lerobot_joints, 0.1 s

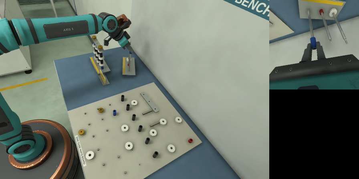R joints 4 3 92 -12 48 19, 818 -90 197, 60 -19 -78, 31 95 0, 16. Base. Camera 304 -654 701, 48 45 -75, 76 -64 10
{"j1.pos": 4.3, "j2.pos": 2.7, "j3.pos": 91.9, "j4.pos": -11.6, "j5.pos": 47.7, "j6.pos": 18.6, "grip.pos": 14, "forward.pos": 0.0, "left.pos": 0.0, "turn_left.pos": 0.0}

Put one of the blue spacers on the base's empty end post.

{"j1.pos": 4.3, "j2.pos": 2.6, "j3.pos": 92.2, "j4.pos": -11.6, "j5.pos": 47.4, "j6.pos": 18.6, "grip.pos": 0, "forward.pos": -0.1, "left.pos": -0.2, "turn_left.pos": 0.0}
